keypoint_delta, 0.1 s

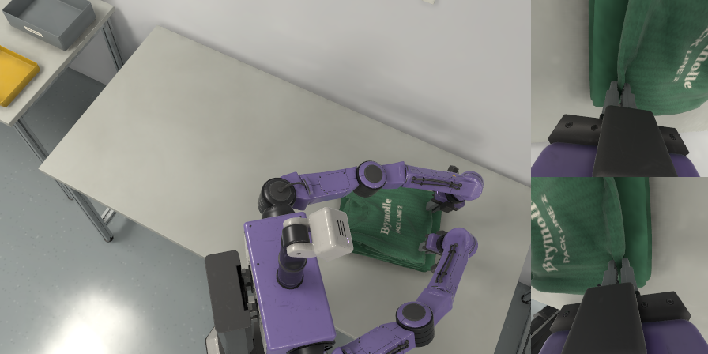R 537 1700 602, -23 94 26, 92 29 -25, 11. L 582 1703 752, -28 96 7, -92 -29 24, 10. Base. Camera 2582, 0 89 45, 100 -1 0

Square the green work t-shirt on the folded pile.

R500502500504502499496499502 L500502501504501499496499501 B500500500
